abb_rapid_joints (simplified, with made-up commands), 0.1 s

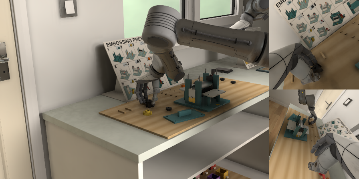R joints 114 88 -106 121 121 -42 -16, 565 -266 957, 0 0 -100, 50 87 0, 30, tips 15 28 134, 25 73 135, 6 74 135, -11 74 131. L joints 97 60 -114 112 47 -46 95, 697 194 798, 0 -1 -100, -100 4 0, 31, tips 15 -27 134, 24 -74 135, 7 -75 135, -12 -75 131. Torso joints 555. Base. Camera -282 1229 1281, 69 -67 -29, -70 -71 -3
T_ROB_R: MoveAbsJ [114.1,87.6,-106.3,121.4,120.7,-42.2,-16.1], v10, fine, tool0;
T_ROB_R: g_MoveTo 29.7;
T_ROB_R: Set_thumb [14.8,27.8,133.9];
T_ROB_R: Set_index [24.8,73.4,135.4];
T_ROB_R: Set_middle [6.3,74.0,135.0];
T_ROB_R: Set_ring [-11.4,74.1,131.1];
T_ROB_L: MoveAbsJ [96.6,59.9,-114.3,111.7,46.8,-45.6,94.9], v10, fine, tool0;
T_ROB_L: g_MoveTo 31.4;
T_ROB_L: Set_thumb [14.7,-27.0,134.2];
T_ROB_L: Set_index [24.5,-74.4,135.0];
T_ROB_L: Set_middle [6.6,-74.7,135.2];
T_ROB_L: Set_ring [-11.6,-74.9,131.5];
Set_torso [555.1];
Set_base [0.0,0.0,0.0];

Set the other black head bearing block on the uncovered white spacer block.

T_ROB_R: g_MoveTo 29.6;
T_ROB_R: Set_index [24.7,73.8,134.7];
T_ROB_R: Set_ring [-11.4,74.9,131.3];
T_ROB_L: MoveAbsJ [96.5,60.0,-114.3,111.7,46.7,-45.5,94.9], v10, fine, tool0;
T_ROB_L: g_MoveTo 27.8;
T_ROB_L: Set_thumb [15.7,-31.0,134.2];
T_ROB_L: Set_index [24.5,-72.4,135.0];
T_ROB_L: Set_middle [6.6,-71.7,135.2];
T_ROB_L: Set_ring [-11.6,-70.9,131.5];
